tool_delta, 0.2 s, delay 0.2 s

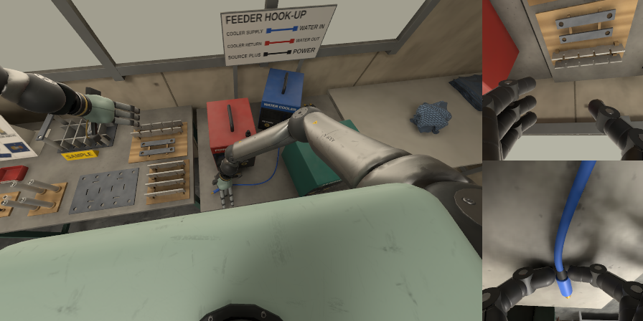R -113 842 242, -28 95 -17, 45 -2 -89, 12, tips 0 -17 128, 23 104 128, 0 13 130, -23 103 129. L -409 442 388, 6 87 50, -99 0 10, 59, tips 0 39 145, 23 -38 147, 0 -38 146, -23 -38 147. Base. Camera 844, 0 90 44, 100 0 0

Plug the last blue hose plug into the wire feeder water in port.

R501502502501500500488t500502499i500498502m500494497r500500499 L500500500500500500501t500500500i500500500m500500500r500500500 B500500500
